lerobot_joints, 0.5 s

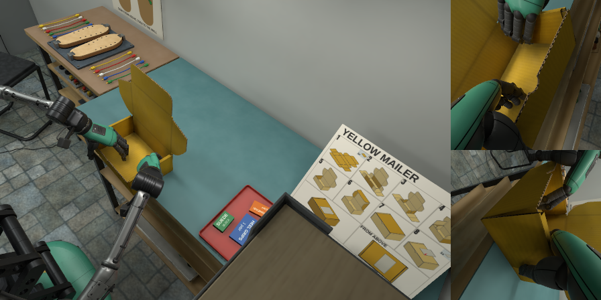R joints 26 39 -25 104 65 -59 -77, 538 -156 32, 58 0 -82, 0 100 -1, 4, tips 16 52 123, 21 72 125, 5 71 125, -13 71 121, -27 83 109. L joints 57 37 -69 111 43 -70 33, 453 25 22, -7 6 -100, -81 58 9, 88, tips 15 5 124, 21 -99 125, 4 -97 125, -13 -99 122, -28 -99 105. Torso joints 272. Base. Camera 254 -634 826, 50 40 -76, 71 -70 10
{"right_j1.pos": 25.8, "right_j2.pos": 38.9, "right_j3.pos": -24.5, "right_j4.pos": 103.8, "right_j5.pos": 65.3, "right_j6.pos": -59.3, "right_j7.pos": -77.0, "right_grip.pos": 4, "right_thumb_x.pos": 15.7, "right_thumb_y.pos": 52.0, "right_thumb_z.pos": 123.2, "right_index_x.pos": 21.2, "right_index_y.pos": 71.5, "right_index_z.pos": 124.7, "right_middle_x.pos": 4.6, "right_middle_y.pos": 70.7, "right_middle_z.pos": 125.5, "right_ring_x.pos": -12.5, "right_ring_y.pos": 71.2, "right_ring_z.pos": 121.3, "right_little_x.pos": -27.1, "right_little_y.pos": 83.4, "right_little_z.pos": 109.5, "left_j1.pos": 56.7, "left_j2.pos": 37.3, "left_j3.pos": -69.0, "left_j4.pos": 111.3, "left_j5.pos": 43.2, "left_j6.pos": -69.7, "left_j7.pos": 33.2, "left_grip.pos": 91, "left_thumb_x.pos": 15.0, "left_thumb_y.pos": 4.7, "left_thumb_z.pos": 124.1, "left_index_x.pos": 21.3, "left_index_y.pos": -98.8, "left_index_z.pos": 125.1, "left_middle_x.pos": 4.1, "left_middle_y.pos": -97.4, "left_middle_z.pos": 125.3, "left_ring_x.pos": -12.9, "left_ring_y.pos": -98.8, "left_ring_z.pos": 122.1, "left_little_x.pos": -28.2, "left_little_y.pos": -98.9, "left_little_z.pos": 105.2, "t1.pos": 272.1, "forward.pos": 0.0, "left.pos": 0.0, "turn_left.pos": 0.0}

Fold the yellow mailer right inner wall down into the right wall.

{"right_j1.pos": 25.1, "right_j2.pos": 38.5, "right_j3.pos": -24.7, "right_j4.pos": 102.3, "right_j5.pos": 65.8, "right_j6.pos": -57.7, "right_j7.pos": -78.8, "right_grip.pos": 0, "right_thumb_x.pos": 11.1, "right_thumb_y.pos": 66.8, "right_thumb_z.pos": 115.7, "right_index_x.pos": 21.2, "right_index_y.pos": 72.5, "right_index_z.pos": 124.6, "right_middle_x.pos": 4.6, "right_middle_y.pos": 59.7, "right_middle_z.pos": 121.5, "right_ring_x.pos": -12.4, "right_ring_y.pos": 68.1, "right_ring_z.pos": 120.7, "right_little_x.pos": -27.2, "right_little_y.pos": 84.4, "right_little_z.pos": 109.4, "left_j1.pos": 56.7, "left_j2.pos": 36.3, "left_j3.pos": -69.8, "left_j4.pos": 108.6, "left_j5.pos": 45.3, "left_j6.pos": -70.7, "left_j7.pos": 31.9, "left_grip.pos": 91, "left_thumb_x.pos": 14.5, "left_thumb_y.pos": 4.3, "left_thumb_z.pos": 124.6, "left_index_x.pos": 21.0, "left_index_y.pos": -98.7, "left_index_z.pos": 124.8, "left_middle_x.pos": 5.2, "left_middle_y.pos": -97.8, "left_middle_z.pos": 128.0, "left_ring_x.pos": -12.9, "left_ring_y.pos": -98.9, "left_ring_z.pos": 122.1, "left_little_x.pos": -28.4, "left_little_y.pos": -98.6, "left_little_z.pos": 105.3, "t1.pos": 271.6, "forward.pos": 0.1, "left.pos": 0.1, "turn_left.pos": 0.0}
